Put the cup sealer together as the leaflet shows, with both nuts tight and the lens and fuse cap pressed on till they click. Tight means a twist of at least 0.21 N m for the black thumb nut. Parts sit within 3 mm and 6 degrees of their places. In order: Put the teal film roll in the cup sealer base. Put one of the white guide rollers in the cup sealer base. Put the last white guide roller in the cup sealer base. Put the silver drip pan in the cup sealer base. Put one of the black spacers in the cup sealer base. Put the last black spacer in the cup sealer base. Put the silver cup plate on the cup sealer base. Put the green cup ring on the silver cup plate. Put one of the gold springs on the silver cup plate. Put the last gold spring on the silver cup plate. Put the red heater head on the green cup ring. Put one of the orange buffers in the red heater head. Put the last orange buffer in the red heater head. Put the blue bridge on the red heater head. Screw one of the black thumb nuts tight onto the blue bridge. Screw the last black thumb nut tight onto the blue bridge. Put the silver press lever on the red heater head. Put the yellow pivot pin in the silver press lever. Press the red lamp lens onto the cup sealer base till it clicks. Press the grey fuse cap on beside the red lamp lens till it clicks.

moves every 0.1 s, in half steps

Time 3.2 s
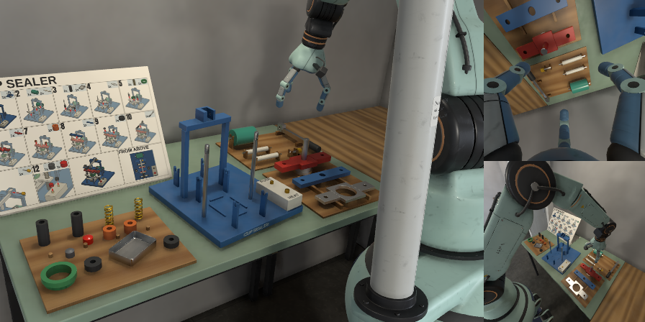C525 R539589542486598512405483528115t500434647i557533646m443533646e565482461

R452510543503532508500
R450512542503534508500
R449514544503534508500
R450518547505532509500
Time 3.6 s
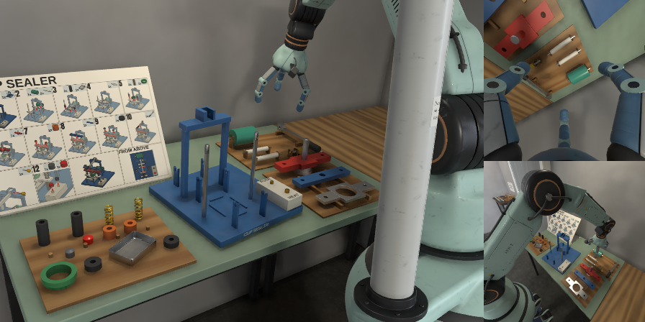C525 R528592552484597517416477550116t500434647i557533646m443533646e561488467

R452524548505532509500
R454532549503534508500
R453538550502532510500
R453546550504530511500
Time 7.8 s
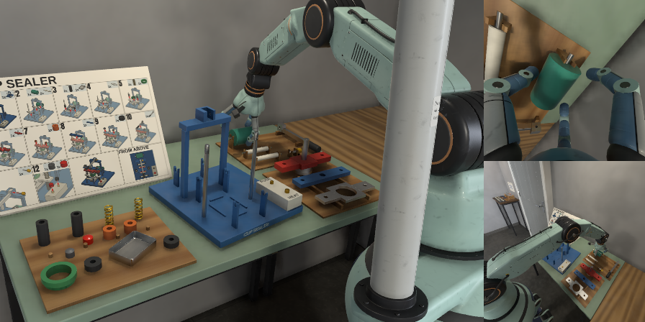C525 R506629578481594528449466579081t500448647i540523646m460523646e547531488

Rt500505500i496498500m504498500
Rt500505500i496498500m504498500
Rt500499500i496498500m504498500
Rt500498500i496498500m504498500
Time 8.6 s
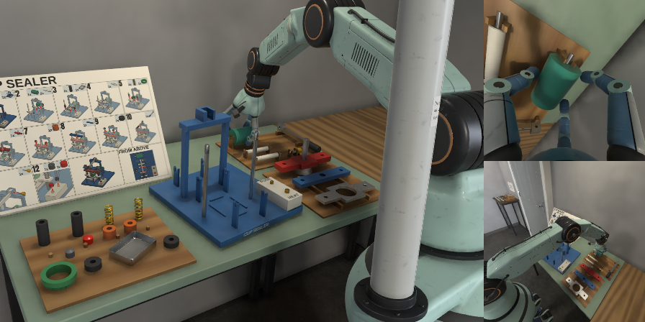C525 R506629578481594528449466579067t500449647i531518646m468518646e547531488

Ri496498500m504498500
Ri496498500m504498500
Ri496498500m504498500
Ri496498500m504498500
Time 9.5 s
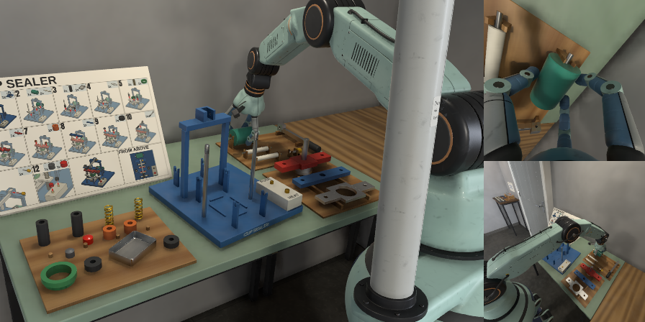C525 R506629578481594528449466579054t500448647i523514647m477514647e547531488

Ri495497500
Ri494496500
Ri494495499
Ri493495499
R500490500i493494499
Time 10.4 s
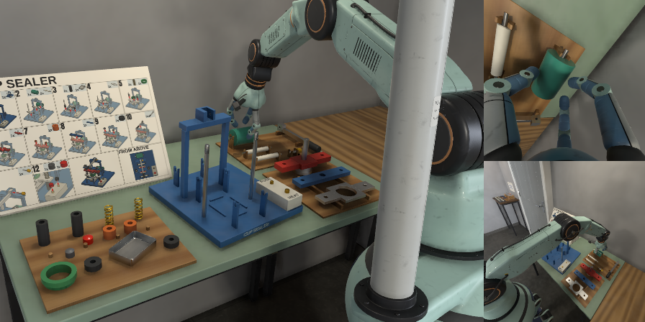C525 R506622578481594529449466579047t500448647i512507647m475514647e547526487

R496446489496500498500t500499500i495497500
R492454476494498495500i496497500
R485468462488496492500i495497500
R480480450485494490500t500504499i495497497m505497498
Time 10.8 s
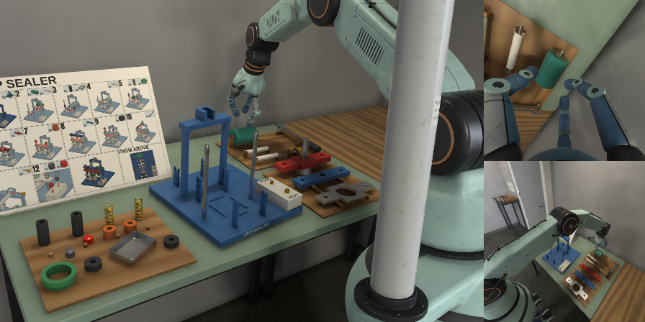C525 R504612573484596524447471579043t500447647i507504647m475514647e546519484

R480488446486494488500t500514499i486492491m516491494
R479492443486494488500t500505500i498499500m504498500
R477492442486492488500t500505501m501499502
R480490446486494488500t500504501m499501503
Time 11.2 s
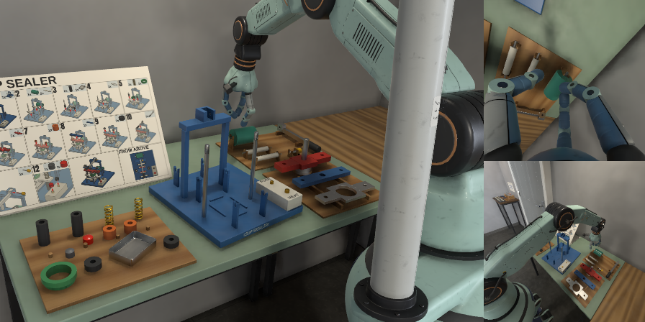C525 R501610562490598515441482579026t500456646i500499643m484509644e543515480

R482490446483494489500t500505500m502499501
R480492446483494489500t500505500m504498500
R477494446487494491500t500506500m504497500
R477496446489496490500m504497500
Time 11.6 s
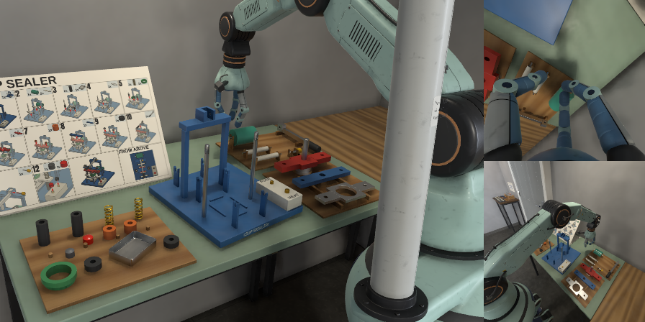C525 R496608548498600502437497577023t500462647i503501646m485509647e539514477

R475496447489496490500t500506500m504497500
R474498449490496493500t500506500m505498500
R472502448491496496500t500506500m505498500
R468504447t500506500m505498500
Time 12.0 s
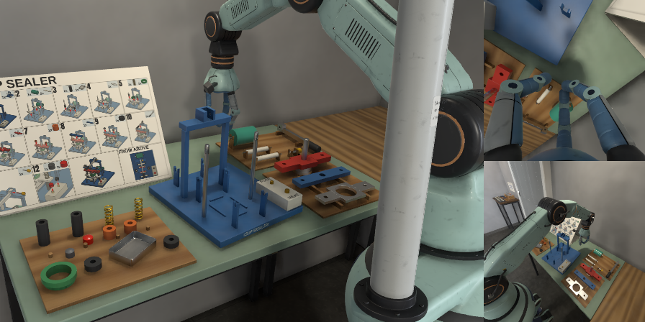C525 R490608537504600496434506575015t500469647i503501647m489506647e534512473

R465508449t500506500m505497500
R463508453498500499500t500506500m506497499
R462510455t500506500m505497499
R460510454t500506500
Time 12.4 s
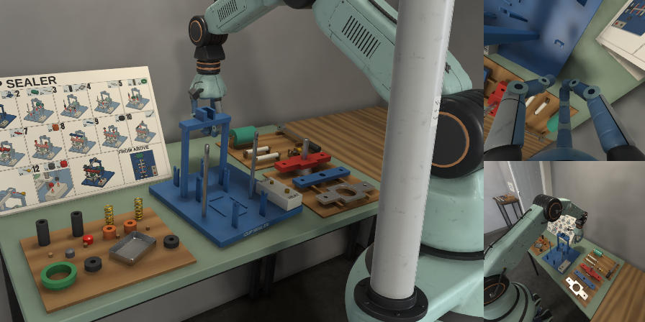C525 R482610526505600495434507575009t500476647i505501647m493504648e530510469

R459510456t500506500
R460508458t500506500
R461508461t500506499
R466506465t500506499
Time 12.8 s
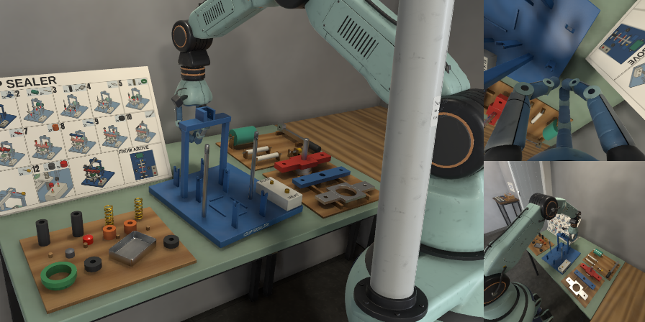C525 R474612516505600495434507575004t500484647i506501647m493504648e526510465

R472504471t500506500
R479502479
R485500486t500505500
R493500492t500506499
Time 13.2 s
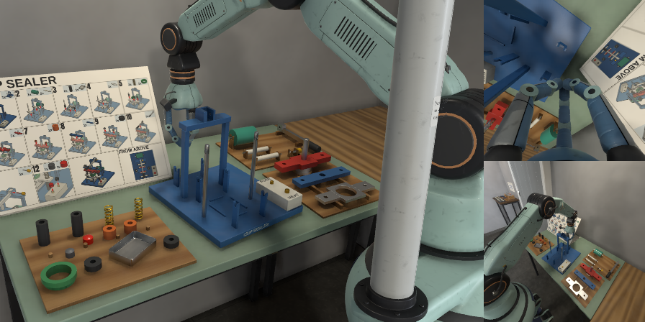C525 R469612511505600495434507575001t500489647i506502647m493504648e523511462

Rt500506499
R500500500t500503498i494498497m506496496
Rt500511494i484491490m517490489
R501500503t500514492i480489486m521488486
R507500508t500499498i495498495m506497495
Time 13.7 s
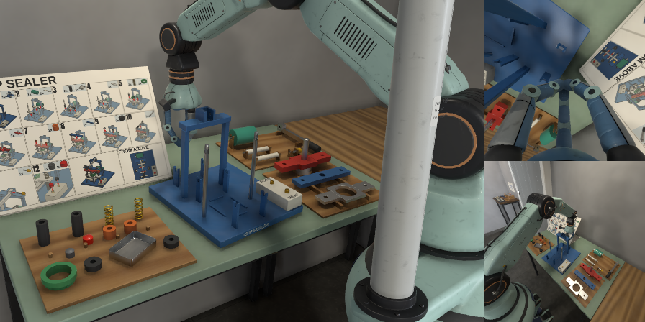C525 R469612511505600494434507575000t500492646i505502647m494503647e523511462

R514500516t500476502i524515502m476514502
R524500528t500456502i542525501m459525501
R533502536t500454500m461523501
R540502542i530518498m470518498
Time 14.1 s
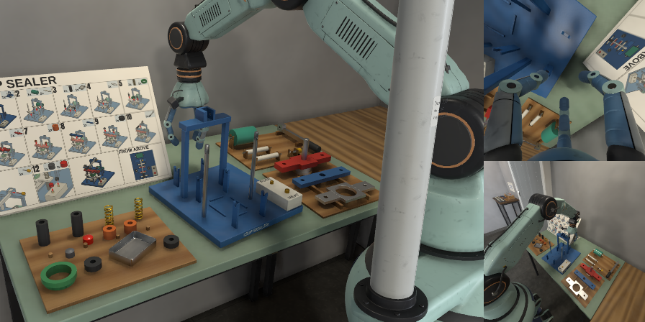C525 R474612517504600494434507575071t500454649i537521650m463521649e526511465

R544500546502500501500t500486498i515509497
R544498546504502502500
R542494545505504503500
R539490548506504505500
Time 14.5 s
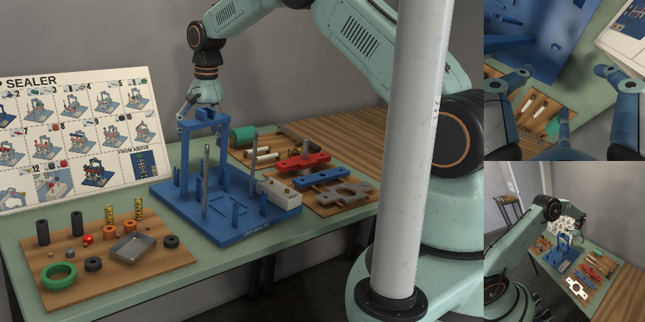C525 R483612527503600496435505576103t500440647i551530647m449530647e531510469

R537488552508504506500
R536488553510506507500
R536488553510506507500
R536492553510506507500
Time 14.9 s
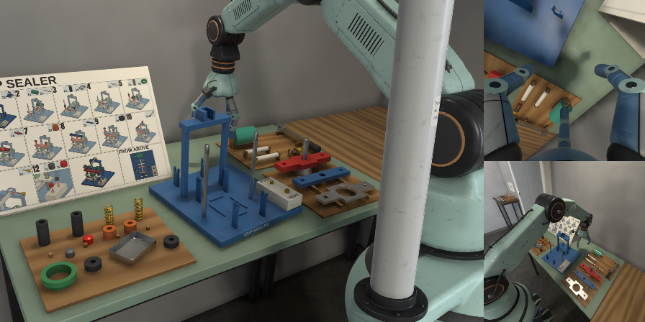C525 R491609538498600502438497578103t500440647i552530647m448530647e536509472

R535496555510506507500
R534500557510506507500
R531502555508504506500
R528508556509504504500
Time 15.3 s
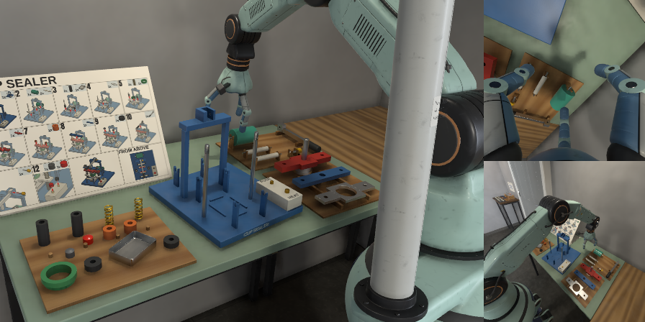C525 R498609551493599509442488580104t500440647i552530647m448530647e541510476

R526512560509504504500
R526514560508504506500
R525516559508504506500
R523516558511504505500
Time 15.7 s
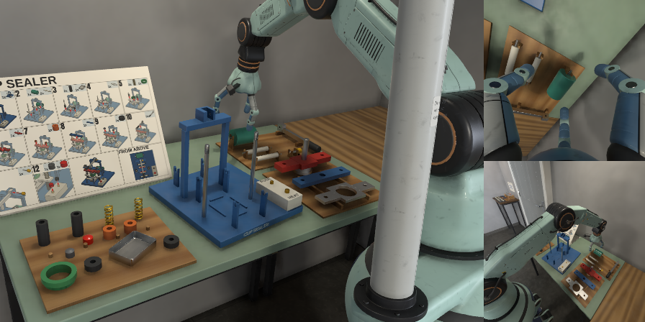C525 R504612564489598515445481581104t500440647i552530647m448530647e545517482

R522518555509502504500
R518528549506502505500
R514540545506502505500
R504550533505502503500
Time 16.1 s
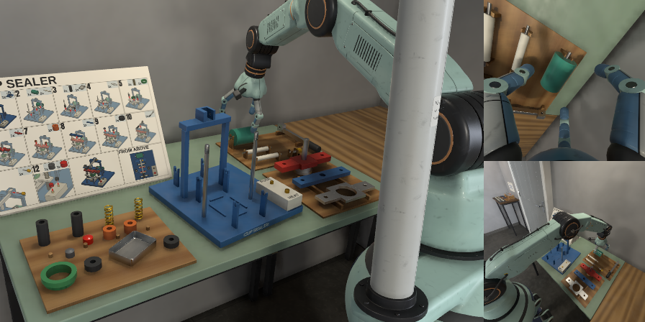C525 R507618575486597520447475581104t500440647i552530647m448530647e547526487

R497554521
R492550512
R494542508
R495532506
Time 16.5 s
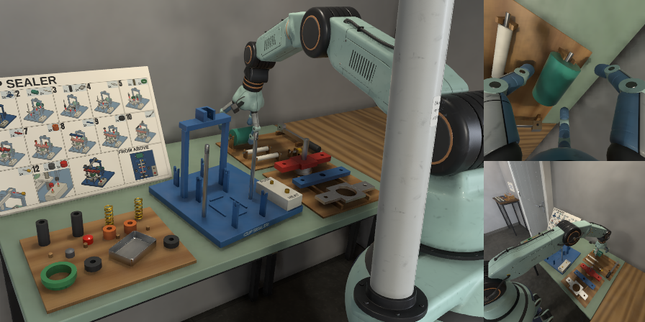C525 R506629578486597521447475581104t500440647i552530647m448530647e546537490

R496522505
R497512501
hold
hold
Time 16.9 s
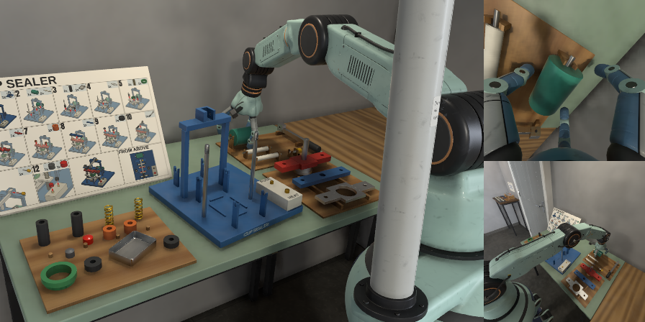C525 R506632579486597522447474581104t500440647i552530647m448530647e546540490

Rt500507500i496498500m503498500
hold
Ri496497500m503498500
Rt500501500i496497500m504498500
Ri496497500m504498500
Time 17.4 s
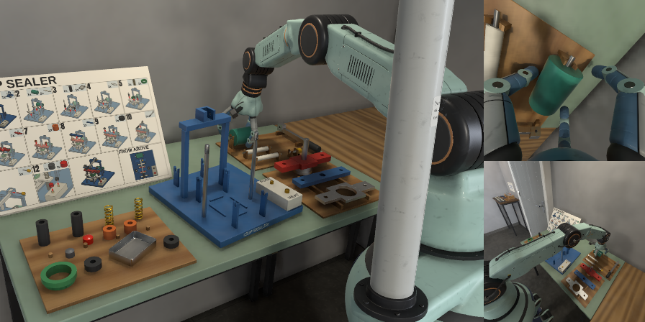C525 R506632579486597522447474581093t500447647i548527647m452528647e546540490

Rt500501500i496498500m504498500
Ri495498500m504498500
Rt500503500i495498500m504498500
Rt500503500i496498500m504498500
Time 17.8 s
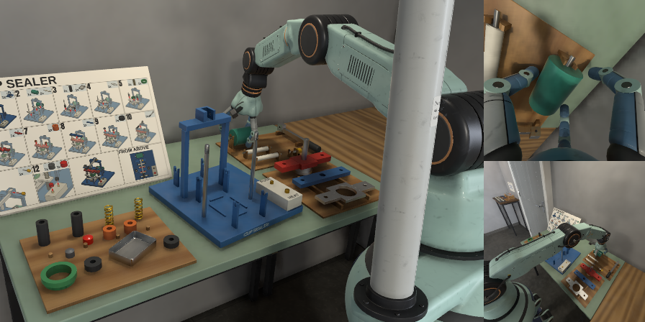C525 R506632579486597522447474581085t500448647i542525647m456526647e546540490

Rt500504500i496497500m504497500
Rt500505500i496497500m504497500
Rt500505500i496497500m504497500
Rt500500499i496498500m504498500
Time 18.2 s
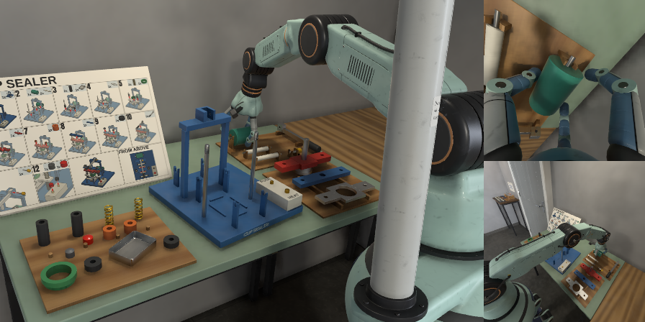C525 R506632579486597522447474581076t500452647i538522647m461523647e546540490

Rt500499500i496498500m505498500
Ri496498500m505497500
Ri496498500m505497500
Ri496498500m505497500
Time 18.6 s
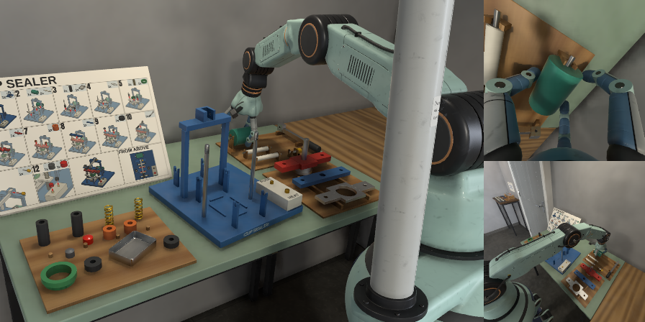C525 R506632579486597522447474581069t500450647i534519647m466520647e546540490

Ri495497500m505497500
Rm505497500
Ri496497500m505497500
Ri496497500m505497500
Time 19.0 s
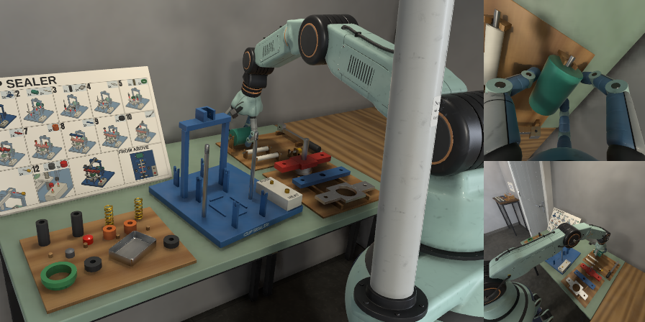C525 R506632579486597522447474581061t500450647i529517647m471517647e546540490

Ri495498500m505497500
Ri495498500m505497500
Ri495498500m505497500
Ri495497500m506497500
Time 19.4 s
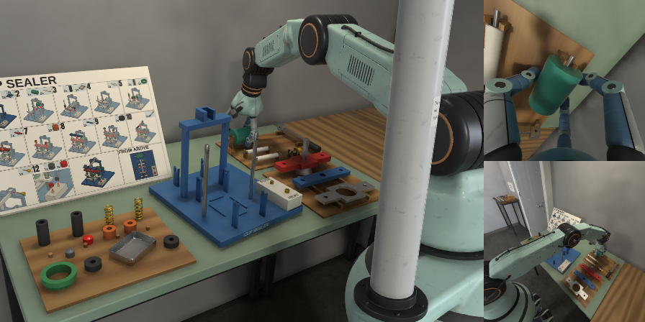C525 R506632579486597522447474581054t500450647i524515647m476514647e546540490

Ri495497500m506496499
Ri495496500m506496499
Ri495496500m506496499
Ri494496499m506496499
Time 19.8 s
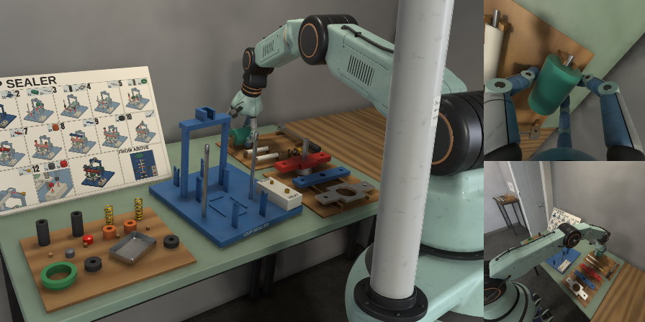C525 R506632579486597522447474581049t500450647i520513648m480512648e546540490

Ri494495499m506495499
R501498498t500500499i493495499m506495499
R503496499m506495499
R502492501i493495499m507494499
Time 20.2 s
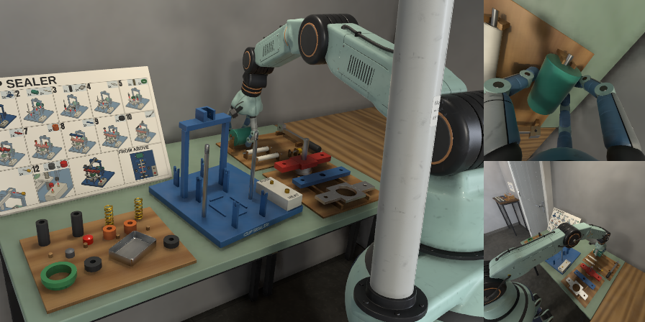C525 R506631579486597522447474581045t500448646i516511648m484511648e546540490

R500488500t500501500i493495498m507494498
R500482500t500501500i493495498m507494498
R500482500i493495498m508494498
R500480500t500501501i494495499
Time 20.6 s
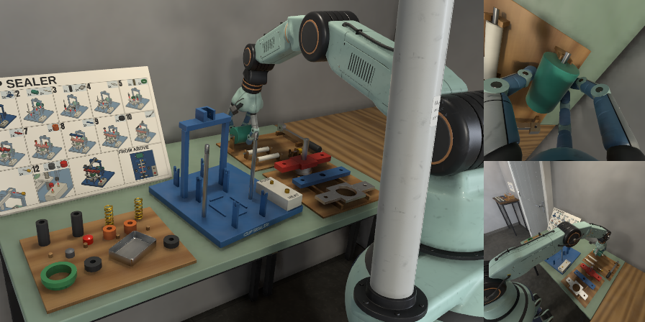C525 R506629579486597522447474581039t500445646i511508648m489508648e546538490

R500480500t500501500i499498499m507495498
R500480500t500503501i498498499m503497498
R500482500t500516499i487492491m513490491
R501482498t500527496i476485481m524484481
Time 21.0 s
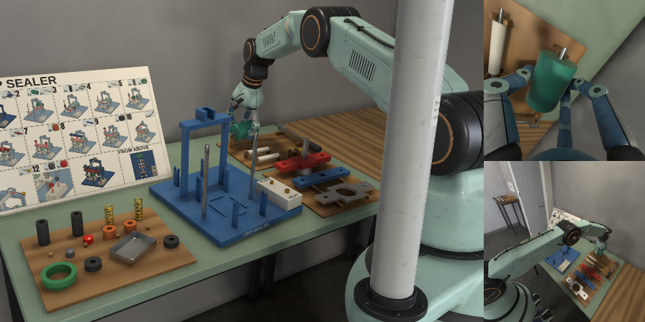C525 R506625579486597522447474581035t500444647i508506647m493506647e546536490

R501484498t500535493i471482474m529480473
R501486498i474482477
R500490500m526480475
R500490500t500532494
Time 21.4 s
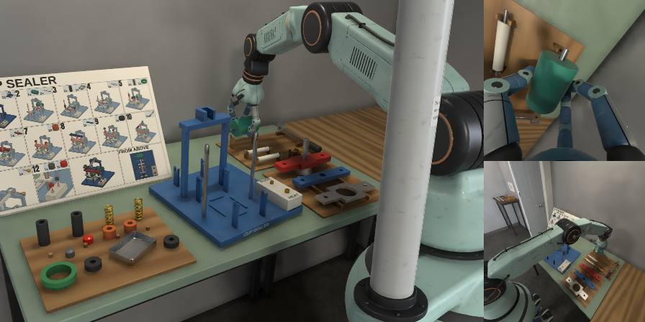C525 R506622579486597522447474581030t500446646i505505645m495506646e546534489

Ri475481478m526480476
hold
R500498500
hold
Ri476481478m525479476
hold
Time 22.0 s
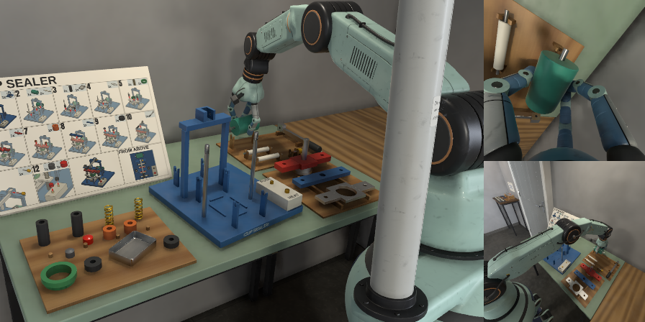C525 R506621579486597522447474581030t500446646i505505645m495506646e546533489

R504490497
R504482495
R503474488498500499500
R503472479496500498500i477480479m524478477
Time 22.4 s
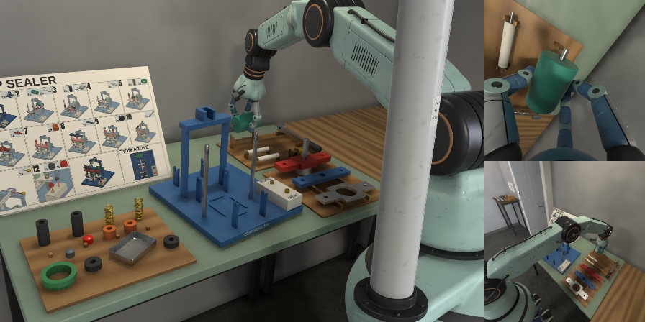C525 R507618578486597521447475581030t500446646i505505645m495506646e547530488

R499470470495498497500
R492476462493498496500
R487486458491498496500
R483492458489496495500
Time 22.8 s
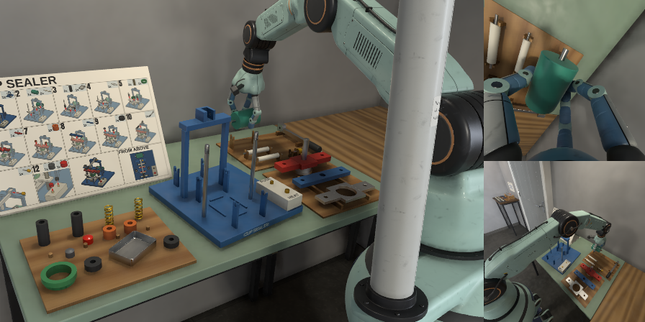C525 R505613570488598517446479581030t500446646i505505645m494505646e546522485

R483496458489496495500
R482496455489498495500t500532493i478480480m523478477
R483498454489498495500
R482496455489496495500
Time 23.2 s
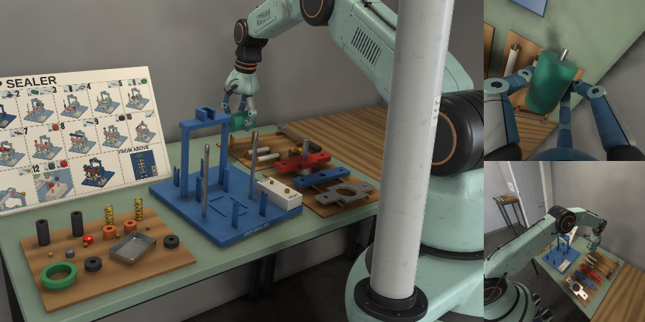C525 R501613560491599509443487581030t500445646i505504645m494505646e543519482

R484496456489496495500i479481481m523479478
R484498456489498495500
R484500456489498495500
R481498457489498495500i480480481
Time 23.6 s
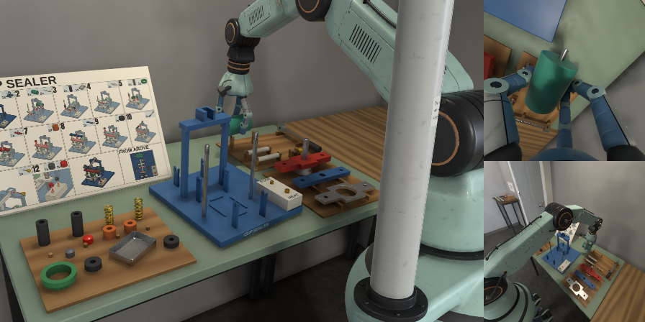C525 R498613551495600502441496581030t500445646i505504645m494505646e540517479

R480498459491498496500
R480500459491498496500
R478500458493498496500i481480482m522478479
R478500458495498497500
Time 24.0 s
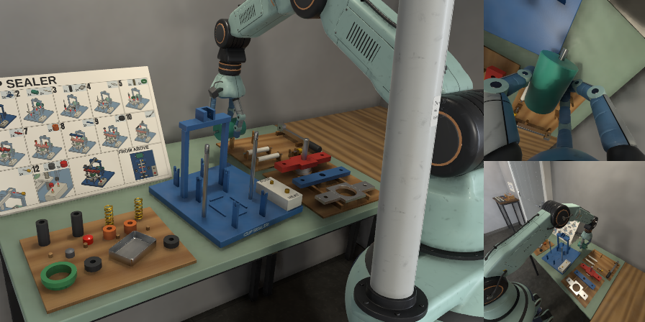C525 R493613541498600496440502580030t500445646i505504645m494505646e537515477

R478500458495498497500
R475502456
R473504460496500498500
R472504462i482480482m521478479
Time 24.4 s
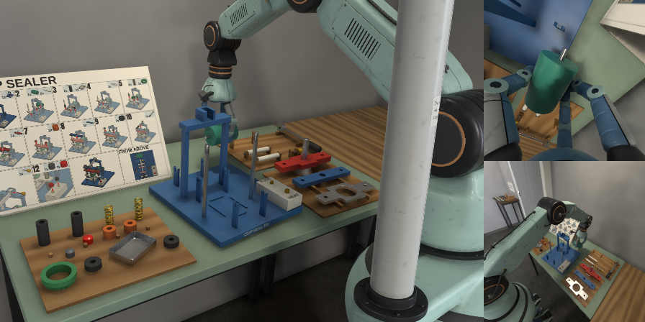C525 R488613532500600493440505579030t500445646i505504645m494504646e534513473

R471504464
R468504464
R468502464i482481483m520478480
R468502464
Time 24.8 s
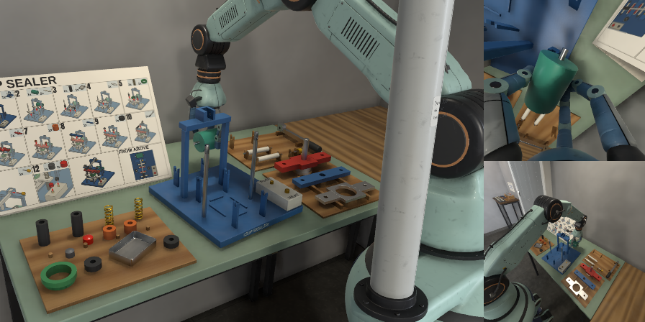C525 R481615524500600493440506579030t500445646i505504645m494504646e530511469

R470502465
R471504464
R470504465
R473506464i483480484m519478481
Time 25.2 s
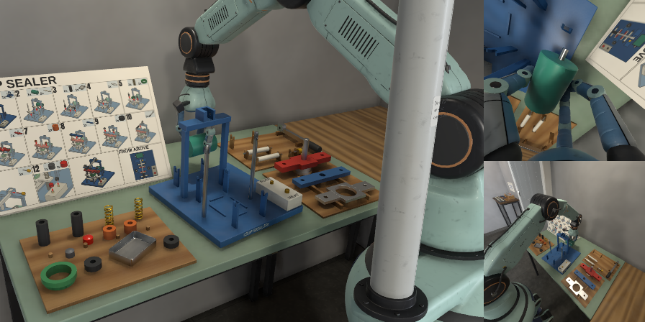C525 R475616516500600493440506579030t500445646i505504645m494504646e527510466

R479508470
R484506474
R491504482
R495504487
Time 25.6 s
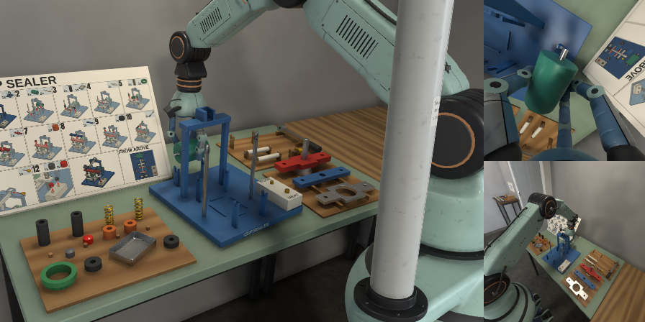C525 R471617511500600493440506579030t500445646i505504645m494504646e525510464

R497502492
Ri485480484m518478481
hold
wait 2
R500500500
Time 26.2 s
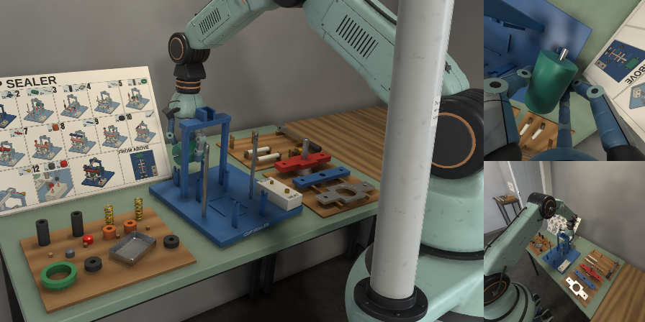C525 R471618510500600493440506579030t500445646i505504645m494504646e525510463

R500502500500498500500t500533493i486480485m517478482
hold
R503500499
R503500499
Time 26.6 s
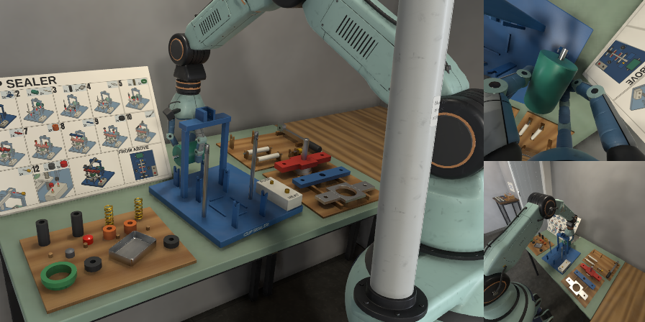C525 R471618510500600493439506579030t500444646i505503645m494504646e525510463

R502500501501498498500
hold
R500500500500500500500i487480486m516478483
R500504500
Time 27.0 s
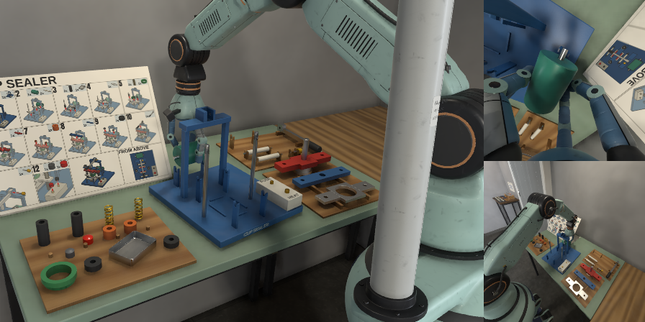C525 R471618510500600493438506579030t500444646i505503645m494504646e525510463

R500506500
R500508500
R498510499
R500512500
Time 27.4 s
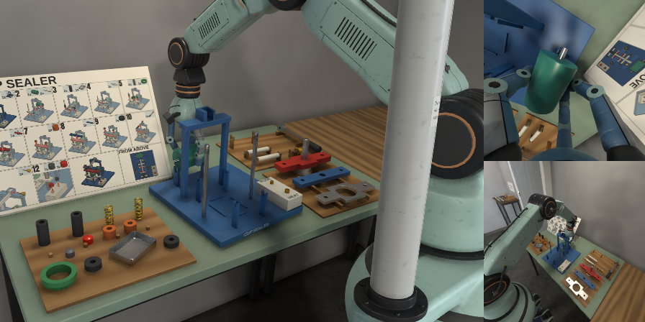C525 R471621510500600493438506579030t500444646i505503645m494503646e524511464

R500512500
R500512500
R500512500
R502512501
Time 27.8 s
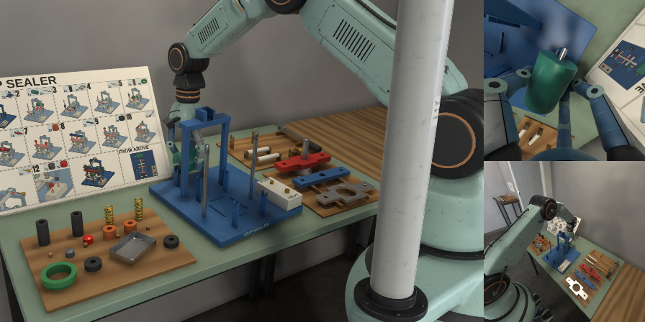C525 R471624510500600493438506579030t500444646i505503645m494503646e523513464

R500510500
R500510500
R500512500
R500512500
